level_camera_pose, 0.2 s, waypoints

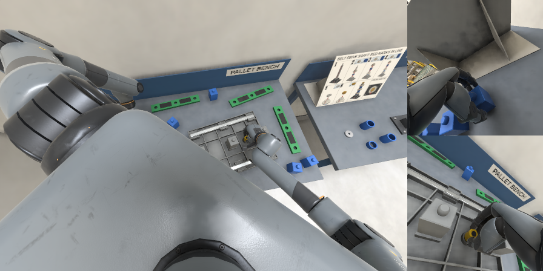R 230 762 298, -1 100 1, -7 -1 100, 16, tips 16 28 123, 25 62 124, 6 60 124, -14 42 57. L -356 755 344, 1 100 0, -22 0 98, 58, tips 17 -9 124, 27 -84 125, 6 -84 125, -13 -41 66. Base. Head 36 68. Camera 809, 0 93 38, 100 0 0
R558691325499600501493499600016t500500500i500500500m500500500r500500500 L411689336501600500478500598058t500500500i500500500m500500500r500500500 B500500500 E500500

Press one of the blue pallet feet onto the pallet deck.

R557693325499600501493499600002t505529489i499485494m500488494r500499500 L411691336500600500479500598037t500489500i499511500m500512500
